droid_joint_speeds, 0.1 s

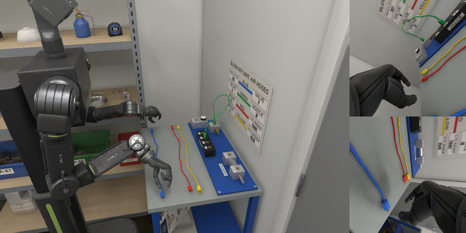R joints -16 2 -22 118 -51 -80 6, 369 -216 59, -6 -67 -74, 100 -3 -5, 13, tips 12 21 105, 13 57 105, 5 37 62, -8 34 55, -18 33 50. L joints -17 15 -18 125 -40 -70 40, 412 242 92, 24 36 -90, -90 -25 -35, 12, tips 13 -22 104, 13 -57 105, 5 -37 62, -8 -33 55, -18 -33 50. Torso joints 870. Base. Camera 276 -891 767, 18 85 -50, 97 -22 -3

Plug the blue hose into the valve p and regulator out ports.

[-0.07, -0.15, 0.05, -0.13, -0.20, 0.11, 0.00, 0.84, 0.000, 0.000, 0.000, 0.000, 0.000, 0.000, 0.000, 0.000, 0.000, 0.000, 0.000, 0.000, 0.000, 0.000, 0.000, -0.09, -0.10, 0.03, -0.09, -0.12, 0.03, -0.66, 0.84, 0.000, 0.000, 0.000, 0.000, 0.000, 0.000, 0.000, 0.000, 0.000, 0.000, 0.000, 0.000, 0.000, 0.000, 0.000, 0.003, 0.000, 0.000, 0.00]
